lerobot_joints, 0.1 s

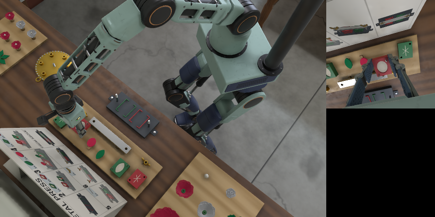R joints -12 55 0 76 0 49 -22, 620 122 825, 0 0 -100, 55 -84 0, 45. Torso joints 355. Base. Camera 517 616 1909, -18 -40 -90, -96 29 6
{"j1.pos": -11.7, "j2.pos": 55.0, "j3.pos": 0.1, "j4.pos": 75.9, "j5.pos": -0.1, "j6.pos": 49.0, "j7.pos": -21.5, "grip.pos": 33, "t1.pos": 354.9, "forward.pos": 0.0, "left.pos": 0.0, "turn_left.pos": 0.0}

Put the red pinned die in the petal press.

{"j1.pos": -12.5, "j2.pos": 47.5, "j3.pos": 0.1, "j4.pos": 85.1, "j5.pos": -0.2, "j6.pos": 47.6, "j7.pos": -20.6, "grip.pos": 28, "t1.pos": 354.9, "forward.pos": -0.1, "left.pos": 0.1, "turn_left.pos": 0.0}
